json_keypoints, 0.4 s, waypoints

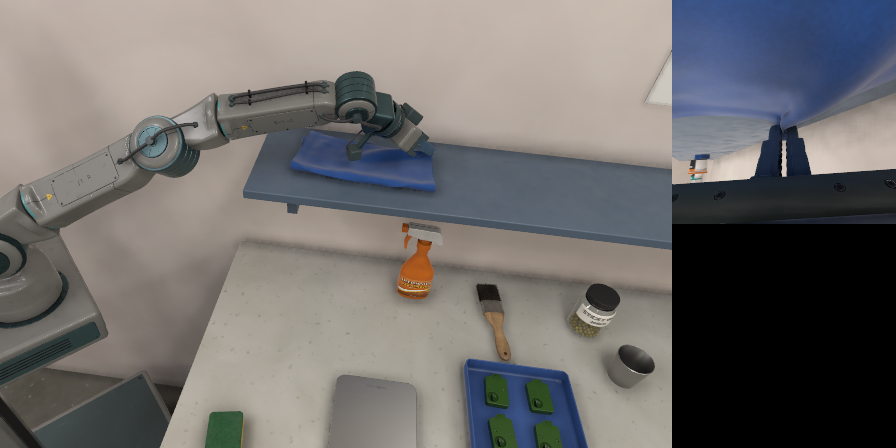R 818 -371 1293, 76 -19 -62, 22 97 -2, 4. Camera 138 -886 1811, 49 56 -67, 78 -62 6
{"arm": {"points": [726.0, -348.6, 1367.3, 814.8, -382.8, 1293.2, 820.3, -359.1, 1292.8]}}

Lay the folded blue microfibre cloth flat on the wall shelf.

{"arm": {"points": [725.9, -348.9, 1359.6, 812.5, -394.2, 1285.9, 823.4, -346.9, 1285.5]}}
